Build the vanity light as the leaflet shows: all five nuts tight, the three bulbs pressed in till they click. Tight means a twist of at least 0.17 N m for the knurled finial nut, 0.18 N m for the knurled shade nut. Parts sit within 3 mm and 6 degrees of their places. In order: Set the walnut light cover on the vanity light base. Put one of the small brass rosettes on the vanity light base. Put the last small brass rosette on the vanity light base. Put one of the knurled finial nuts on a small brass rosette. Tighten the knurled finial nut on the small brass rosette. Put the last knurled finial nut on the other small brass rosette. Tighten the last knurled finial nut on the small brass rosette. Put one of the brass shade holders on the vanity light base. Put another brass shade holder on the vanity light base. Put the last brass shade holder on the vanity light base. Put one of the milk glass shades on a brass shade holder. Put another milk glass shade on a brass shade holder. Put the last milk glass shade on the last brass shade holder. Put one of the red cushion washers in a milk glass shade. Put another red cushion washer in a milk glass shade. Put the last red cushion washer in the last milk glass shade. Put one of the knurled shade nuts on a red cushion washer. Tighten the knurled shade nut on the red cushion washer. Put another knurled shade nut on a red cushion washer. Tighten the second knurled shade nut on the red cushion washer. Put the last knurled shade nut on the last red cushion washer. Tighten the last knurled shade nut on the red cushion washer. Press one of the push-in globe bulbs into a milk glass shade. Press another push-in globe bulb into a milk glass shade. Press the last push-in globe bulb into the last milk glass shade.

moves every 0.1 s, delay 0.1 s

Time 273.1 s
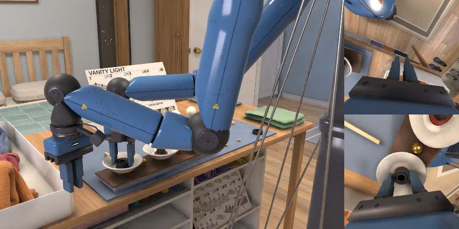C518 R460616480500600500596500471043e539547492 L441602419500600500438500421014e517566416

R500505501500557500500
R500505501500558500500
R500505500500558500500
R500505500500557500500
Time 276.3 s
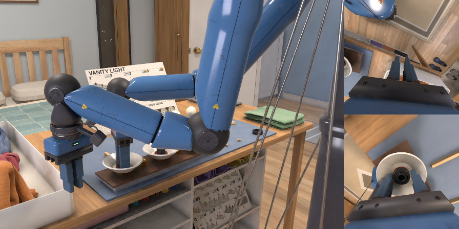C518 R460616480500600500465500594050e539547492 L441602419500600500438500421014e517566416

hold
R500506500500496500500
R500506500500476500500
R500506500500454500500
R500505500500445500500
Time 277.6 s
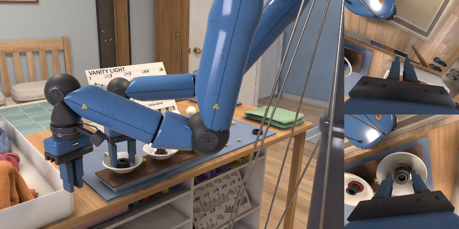C518 R460616480500600500422500437050e539547492 L441601419500600500438500421014e517566416

R500506500500448500460
R501506500500468500460
R501506500500489500460
R500505500
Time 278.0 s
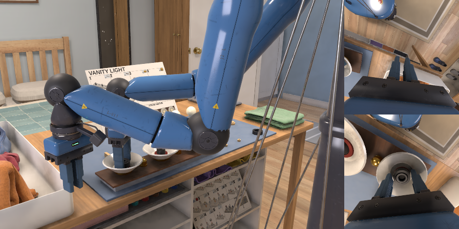C518 R460616480500600500482500402050e538546492 L441602419500600500438500421014e517566416

R500505500500500500460
R500505500500501500490
R500505500500500500490
R500505500500500500490
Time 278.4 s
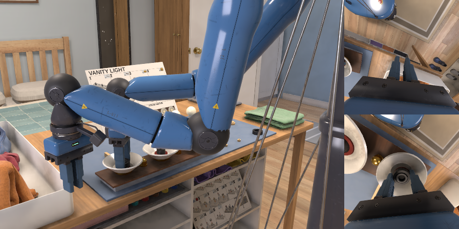C518 R460616480500600500483500401043e538546492 L441602419500600500438500421014e517566416

hold
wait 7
R500504500500524500500
R500504500500549500500
R500504500500556500500
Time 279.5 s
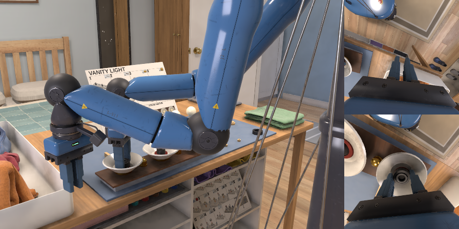C518 R460616480500600500469500405043e538546492 L441602419500600500438500421014e517566416

R500504500500556500500
R500504500500557500500
R500504500500557500500
R500504500500556500500
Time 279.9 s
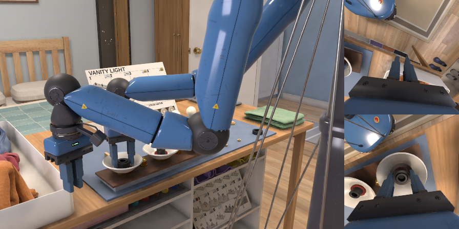C518 R460616480500600500407500463043e538547492 L441602419500600500438500421014e517566416

R500504500500555500500
R500504500500551500500
R500505500500544500500
R500505501501531500490
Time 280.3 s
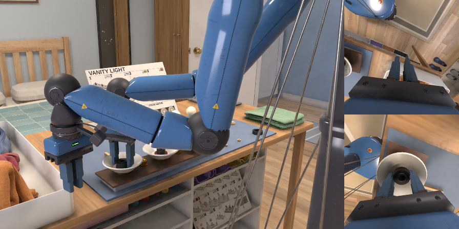C518 R460616480500600499406500535042e539547492 L441601419500600500438500421014e517566416

R500505500500520500490
R500505500500511500490
hold
hold
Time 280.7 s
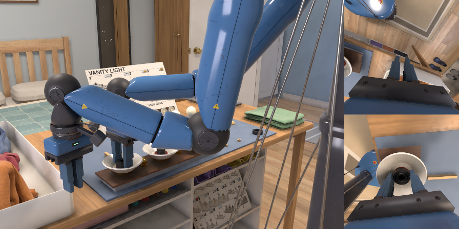C518 R460616480500600500428500569043e538547492 L441601419500600500438500421014e517566416

hold
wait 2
R500506500500510500500
R500506500500518500500
R500505500500514500500
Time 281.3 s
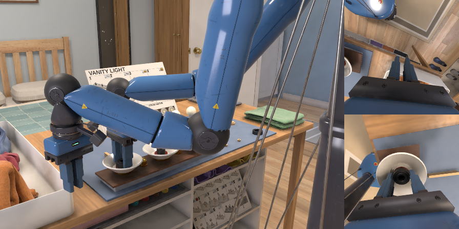C518 R460616480500600500436500577044e538546492 L441601419500600500438500421014e517566416

hold
hold
R500506500500510500500
R500506500500519500500
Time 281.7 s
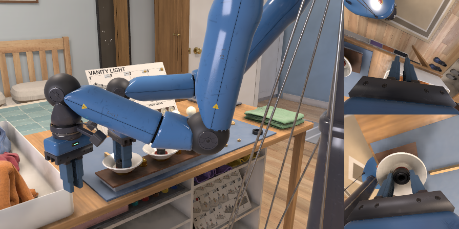C518 R460616480500600500442500582043e538547492 L441602419500600500438500421014e517566416

R500506500500514500500
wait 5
R501506500
hold
hold
R501507500500501500514
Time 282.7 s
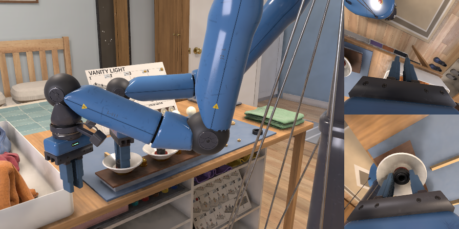C518 R460616480500600500457500590042e538546492 L441602419500600500438500421014e517566416

R501507500500501500509
hold
hold
R500506500
hold
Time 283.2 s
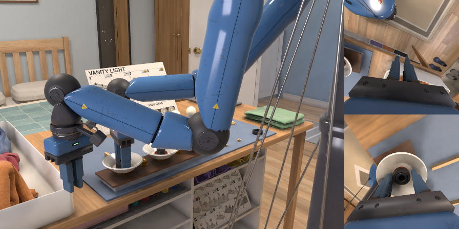C518 R460616480500600500458500591051e538547492 L441602419500600500438500421014e517566416

hold
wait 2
R500498500
R501488501500499500507
R503478504500495500500
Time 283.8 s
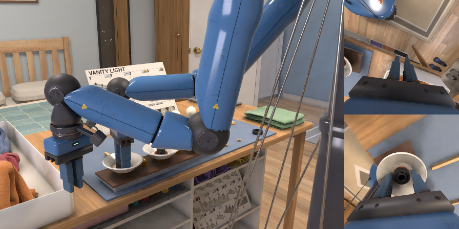C518 R460615480500600500458500591051e539547492 L441602419500600500438500421014e517566416

R506472509500492500500
R514480521500489500500
R521492533500487499500
R527504542500485499500
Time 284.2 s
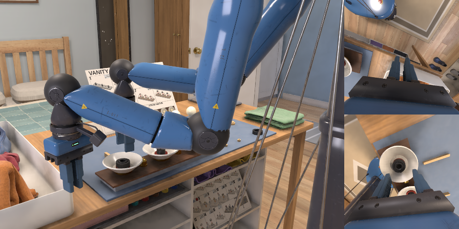C518 R463602485499600500448500585058e543550494 L441602419500600500438500421014e517566416

R530511547500484500500
R533514550500483500500
R534514552501482499500
R534514553501482499500
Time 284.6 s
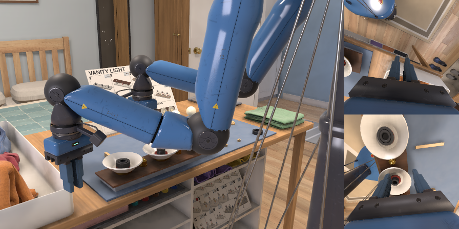C518 R476603505499600499429500570058e556558502 L441601419500600500438500421014e517566416

R533514553500482500500
R533514552500482500500
R534514552501482499500
R534514553501482499500
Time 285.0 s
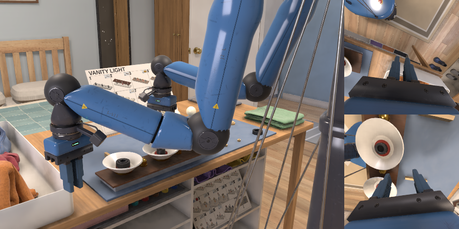C518 R491606528499600499412500547058e567562508 L441601419500600500438500421014e517566416

R533513553501482500500
R533513552501482500500
R534514552501482499500
R533514553501482499500
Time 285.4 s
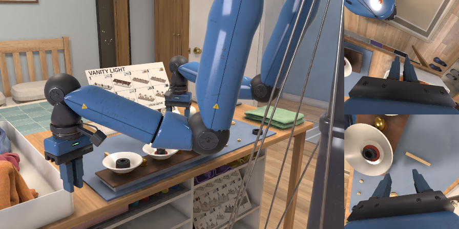C518 R504609549500600499403500524058e575564512 L441601419500600500438500421014e517566416

R533514553500482500500
R533513553500482500500
R533513553501482500500
R533513553501482499500
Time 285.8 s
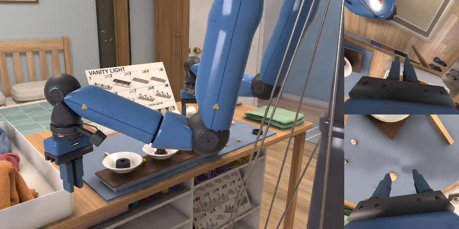C518 R519613572500600499400500496058e577563519 L441601419500600500438500421014e517566416

R533513553501482499500
R533513553501482500500
R533513553501482500500
R533513553501482500500
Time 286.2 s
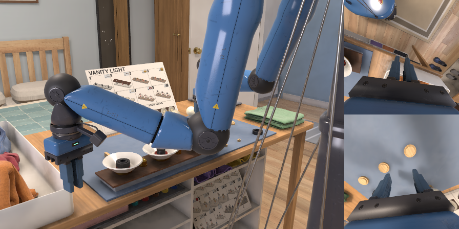C518 R536616598500600499406500465058e577560530 L441601419500600500438500421014e517566416

R533513551501483500500
R529512545501485499500
R523510537501488499500
R515508527501492500500
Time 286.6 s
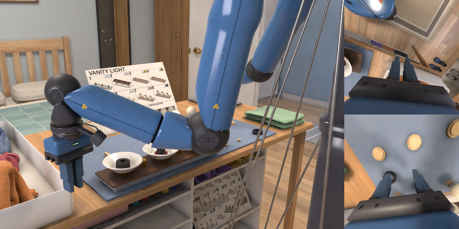C518 R550620620500600499418500442058e578553546 L441601419500600500438500421014e517566416

R510507517501496500500
R505507508
R501506503
R500505500500500500500
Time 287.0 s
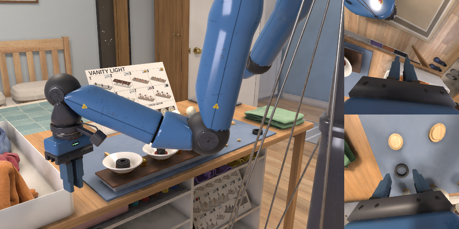C518 R555621628500600500423500436058e579548554 L441601419500600500438500421014e517566416

hold
hold
hold
hold
R500515499
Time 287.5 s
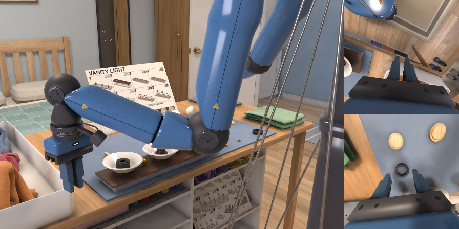C518 R555621628500600500423500436058e579548554 L441601419500600500438500421014e517566416

R501523497
R501523498
R500519500
R500513500
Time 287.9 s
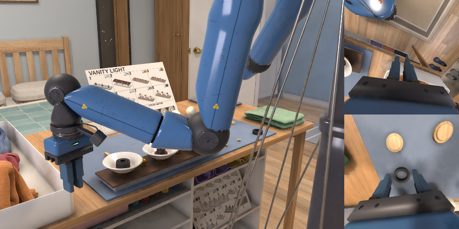C518 R555627628500600500423500436058e578547555 L441601419500600500438500421014e517566416

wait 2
R500505500500500500460
R500506500500500500460
R500506500500500500460
hold
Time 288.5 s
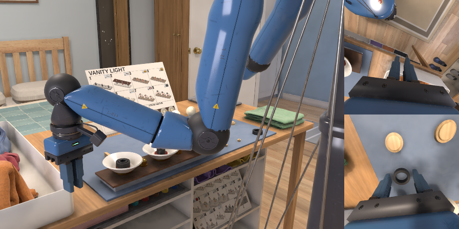C518 R555628628500600500423500436058e578547555 L441601419500600500438500421014e517566416

hold
R500505500500500500460
R500505500500500500490
R500505500500500500490
R500506500500500500490
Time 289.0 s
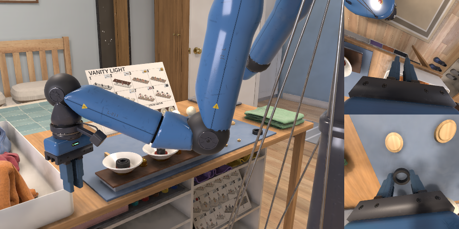C518 R555628628500600500423500436043e578547555 L441601419500600500438500421014e517566416

hold
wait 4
R500498499500497500500
R498492496500493500500
R494492486500486500500
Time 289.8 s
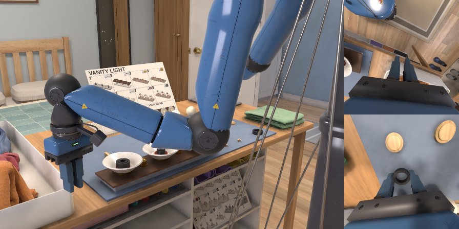C518 R555627628500600500424500435043e578547555 L441601419500600500438500421014e517566416

R489494475500479500500
R483495463500470500500
R478496454500462500500
R476496448500457500500
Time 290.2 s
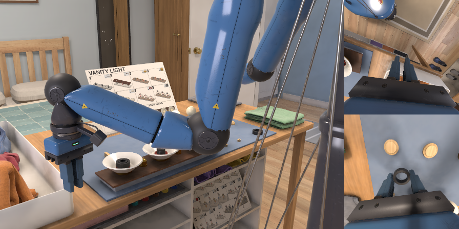C518 R550621617500600500449500414043e579555543 L441601419500600500438500421014e517566416

R475495445499456500500
R475496444499455500500
R474496445499454500500
R474496445499455500500
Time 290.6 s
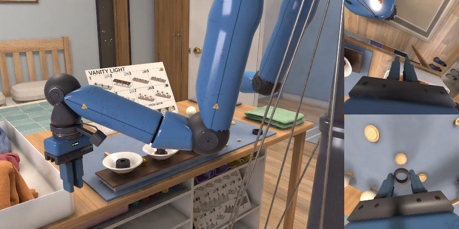C518 R541617597500600501505501400043e581562525 L441601419500600500438500421014e517566416

R474496445499455500500
R474496444500455500500
R474496444500455500500
R475496445499455500500
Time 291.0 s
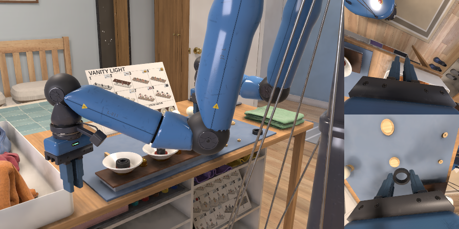C518 R528612569500600501574501432043e583566512 L441601419500600500438500421014e517566416

R474495445499454500500
R474495445499454500500
R474496444499455500500
R474496444499455500500
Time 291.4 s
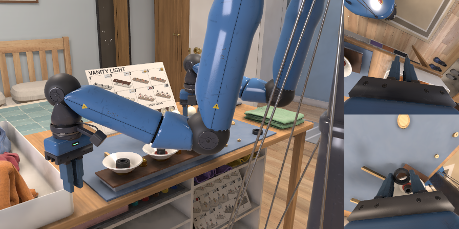C518 R518607548500600501599500487043e585566506 L441601419500600500438500421014e517566416

R474495445499455500500
R474495447499456500500
R476497449499458500500
R479501454499463500500
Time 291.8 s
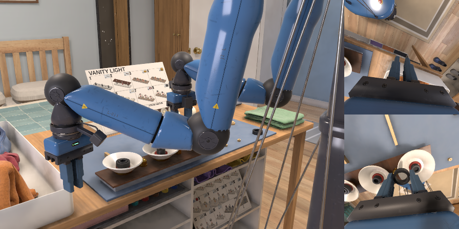C518 R505602521500600501580499560043e580566504 L441601419500600500438500421014e517566416

R481506462499468500500
R487517473499472500500
R492526483499476501500
R496525492499485501500
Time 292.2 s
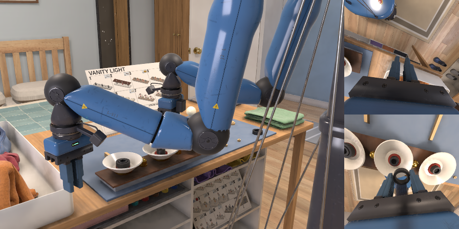C518 R497603504500600500540500592043e575565501 L441602419500600500438500421014e517566416

R499519497500494500500
R501512500
hold
R500506500
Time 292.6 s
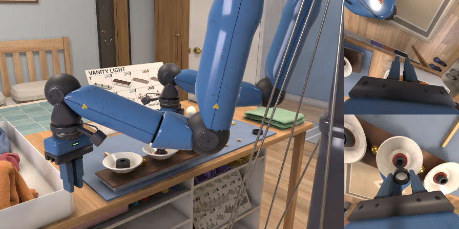C518 R496609502500600500527500596043e575565501 L441601419500600500438500421014e517566416

hold
hold
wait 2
R493507502
R486508504
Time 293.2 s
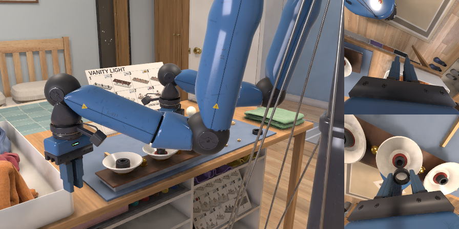C518 R496609502500600500527500596043e575565501 L441601419500600500438500421014e517566416

R483510505
R484512505
R490513503
R497515501
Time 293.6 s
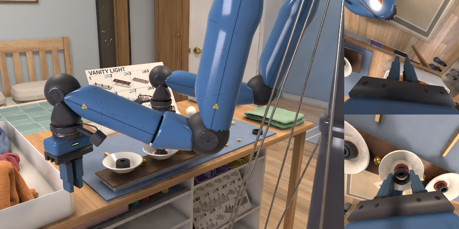C518 R490611504500600500527500596043e569563501 L441602419500600500438500421014e517566416

R500515500
R501513500
R500510500
hold
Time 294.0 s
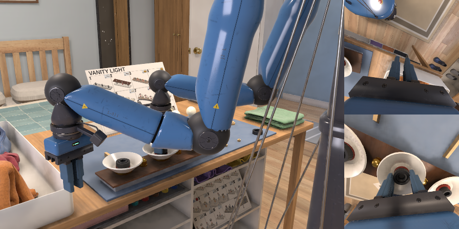C518 R489615504500600500527500596043e569563501 L441601419500600500438500421014e517566416

hold
R500507500500524500500
R500508500500549500500
R500508500500558500500
R500507500500559500500
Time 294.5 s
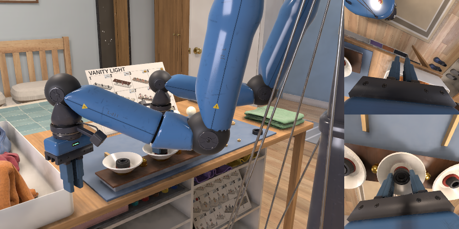C518 R489615504500600500560500580043e569563501 L441601419500600500438500421014e517566416

R500508500500559500500
R500508500500559500500
R500508500500559500500
R500508500500559500500
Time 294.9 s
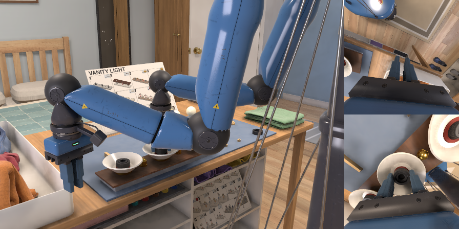C518 R489615504500600500600500503043e569563501 L441601419500600500438500421014e517566416

R500508500500558500500
R500508500500558500500
R500508500500559500500
R500508500500559500500
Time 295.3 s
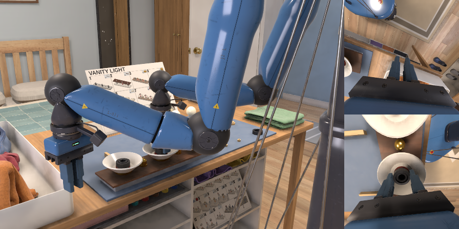C518 R489615504500600500565500424043e569563501 L441601419500600500438500421014e517566416

R500507500500559500500
R500507500500559500500
R500508500500559500500
R500508500500558500500
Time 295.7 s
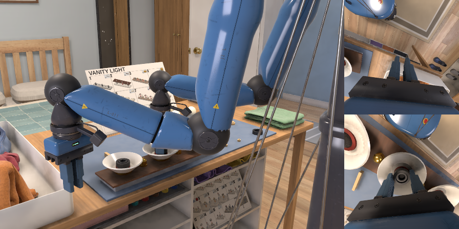C518 R489615504500600500480500402043e569563501 L441601419500600500438500421014e517566416

R500508500500558500500
R500507500500559500500
R500508500500559500500
R500508500500558500500
